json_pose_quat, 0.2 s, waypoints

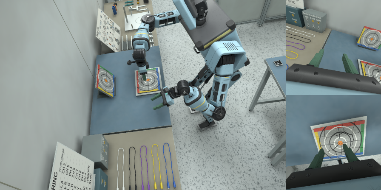R 529 40 979, 1 0 -100, -13 -99 0, 60. L 536 327 1030, 89 -9 -46, -10 -99 -1, 60. Base. Camera 630 1071 2158, -3 -59 -80, -96 26 -15
{"right": {"position": [0.529, 0.040, 0.979], "rotation": [0.001, -0.998, 0.067, -0.003], "gripper": 0.060}, "left": {"position": [0.536, 0.327, 1.030], "rotation": [0.025, 0.852, -0.046, 0.521], "gripper": 0.060}, "base": [0.000, 0.000, 0.000]}

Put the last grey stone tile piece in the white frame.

{"right": {"position": [0.525, 0.029, 1.036], "rotation": [0.000, -0.998, 0.067, -0.002]}}
